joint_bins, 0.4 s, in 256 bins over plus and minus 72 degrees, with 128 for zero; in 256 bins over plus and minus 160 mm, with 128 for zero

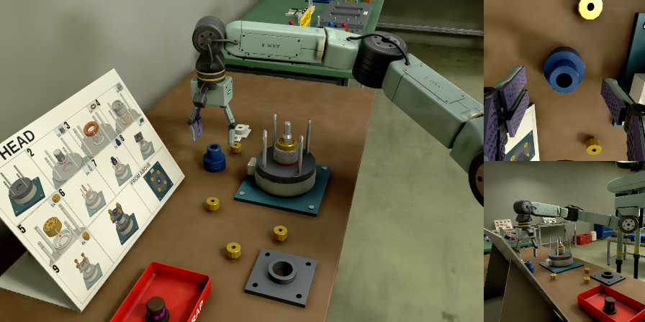R joints 50 102 -89 67 -79 95 -73, 831 -169 90, 0 0 -100, -100 -2 0, 76. Torso joints 617. Base. Camera 451 714 643, 28 -79 -55, -95 -32 -1

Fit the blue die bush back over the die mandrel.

129 123 125 133 125 123 130 139 128 128 128 128
